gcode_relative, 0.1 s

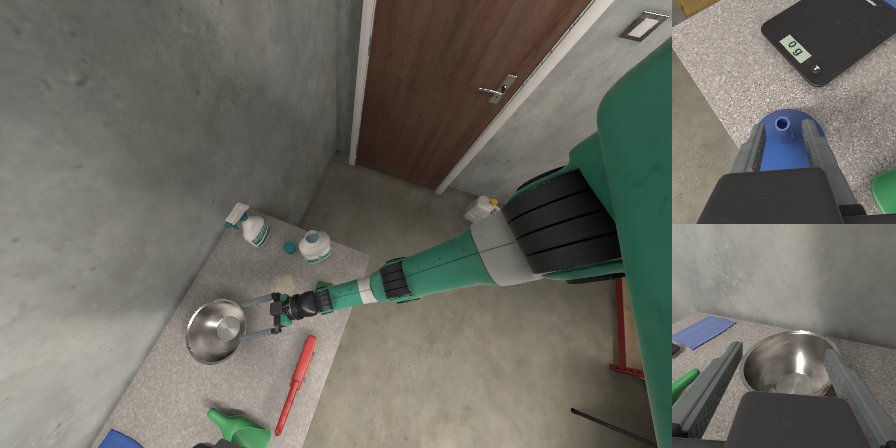R 462 39 205, 86 46 -22, 41 -88 -25, 80. L 293 541 104, 41 49 -77, 77 -64 0, 36. Base. Head -75 69. Camera 215 -54 915, 10 -35 -93, -96 -27 0

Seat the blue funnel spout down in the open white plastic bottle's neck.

T2 G91 G1 X0.4 Y0.8 Z-1.0
